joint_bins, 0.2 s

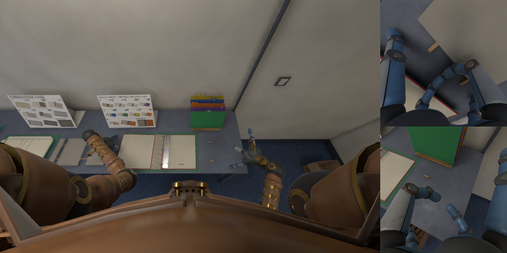R joints 6 -35 24 127 50 -66 78, 408 -333 165, 65 30 -70, -15 -85 -50, 24, tips 0 -22 163, 146 0 158, 0 22 163, -144 0 159. L joints 33 11 17 78 -3 -89 -134, 447 632 -2, -1 0 -100, -9 100 0, 6, tips 0 13 162, 130 0 170, 0 -13 162, -133 0 168. Torso joints 642. Base. Head 0 60. Camera 99 1 1011, 50 0 -87, 0 -100 0

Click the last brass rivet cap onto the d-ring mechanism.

128 128 128 128 128 128 128 32 128 128 128 128 128 128 128 128 128 128 128 128 128 127 128 132 128 125 128 0 128 128 128 128 128 128 128 128 128 126 128 127 128 128 128 128 128 128
